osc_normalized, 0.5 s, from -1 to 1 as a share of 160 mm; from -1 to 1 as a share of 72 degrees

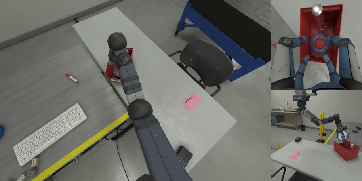R 645 -186 918, 44 -13 -89, -90 -8 -43, 70, tips 0 -46 147, 43 0 147, 0 40 147, -42 0 147. Base. Camera 247 -33 1419, 31 -22 -93, -58 -81 0

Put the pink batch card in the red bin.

[-0.609, -0.416, 0.119, -0.060, -0.020, -0.029, 0.38, 0.000, 0.066, -0.004, -0.041, 0.000, -0.002, 0.000, -0.027, -0.001, 0.040, 0.000, -0.002, 0.000, 0.000, 0.000]
